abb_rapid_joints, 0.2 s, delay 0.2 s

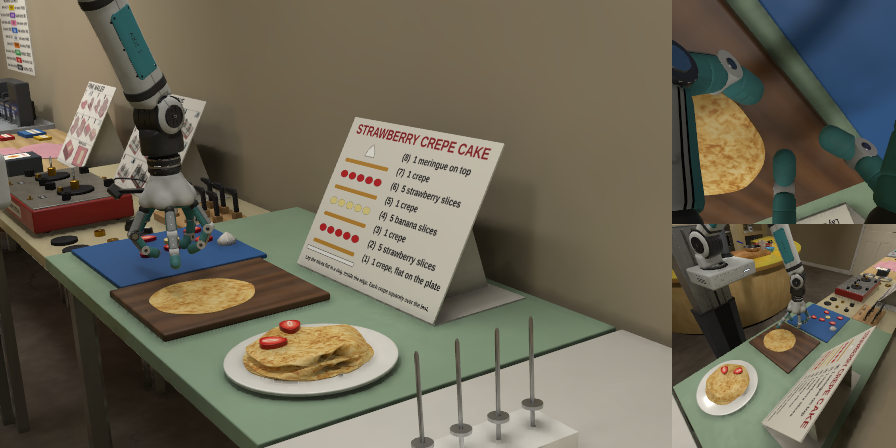R joints -13 44 111 0 25 25, 529 109 60, 0 0 -100, 98 -20 0, 52, tips 0 -34 134, 113 -37 129, 20 27 134, -20 28 135, -113 -37 130. Torso joints 830. Base. Camera -313 -1355 544, 62 74 -26, 75 -65 -6
MoveAbsJ [-13.0,44.3,110.9,-0.3,24.9,24.8], vmax, fine, tool0;
g_MoveTo 51.5;
Set_thumb [0.0,-33.9,134.5];
Set_index [112.9,-36.8,129.1];
Set_middle [19.7,27.2,134.5];
Set_ring [-19.6,27.5,134.6];
Set_little [-112.5,-36.6,129.5];
Set_torso [830.0];
Set_base [0.0,0.0,0.0];

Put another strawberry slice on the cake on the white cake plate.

MoveAbsJ [-22.6,48.9,100.3,-0.3,30.8,27.8], vmax, fine, tool0;
g_MoveTo 52.0;
Set_thumb [0.0,-34.6,135.3];
Set_index [112.3,-37.0,129.0];
Set_middle [19.8,27.5,134.6];
Set_ring [-19.7,27.8,134.7];
Set_little [-111.9,-36.1,130.2];
